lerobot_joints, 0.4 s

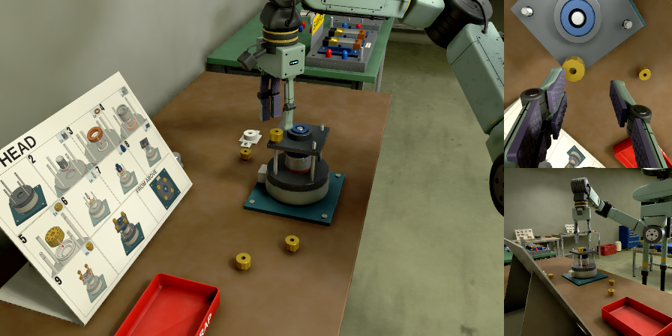R joints 67 116 -74 99 -61 101 -14, 674 -90 220, 0 0 -100, -79 62 1, 44. Torso joints 617. Base. Camera 451 713 643, 28 -79 -55, -95 -32 -1
{"j1.pos": 67.5, "j2.pos": 116.3, "j3.pos": -73.7, "j4.pos": 98.6, "j5.pos": -60.7, "j6.pos": 100.6, "j7.pos": -14.0, "grip.pos": 37, "t1.pos": 616.6, "forward.pos": 0.0, "left.pos": 0.0, "turn_left.pos": 0.0}

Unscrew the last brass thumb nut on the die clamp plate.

{"j1.pos": 67.4, "j2.pos": 114.4, "j3.pos": -73.9, "j4.pos": 97.5, "j5.pos": -63.2, "j6.pos": 101.5, "j7.pos": -1.9, "grip.pos": 37, "t1.pos": 616.2, "forward.pos": -0.1, "left.pos": -0.1, "turn_left.pos": 0.0}
